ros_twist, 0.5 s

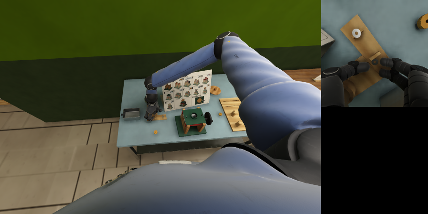R 616 -52 -2, -3 3 -100, -67 74 5, 22, tips 0 -23 159, 15 22 160, -15 22 160. Base. Camera 127 -19 889, 53 -11 -84, -20 -98 0

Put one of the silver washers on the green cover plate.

twist: {linear: {x: 0.000, y: 0.000, z: -0.006}, angular: {x: 0.00, y: 0.00, z: 0.00}}
gripper: {position: 0.022}
thumb: {thumb_x: 0.000, thumb_y: 0.000, thumb_z: 0.000}
index: {index_x: 0.000, index_y: 0.000, index_z: 0.000}
middle: {middle_x: 0.000, middle_y: 0.000, middle_z: 0.000}
cmd_vel: {linear: {x: 0.000, y: 0.000}, angular: {z: 0.000}}
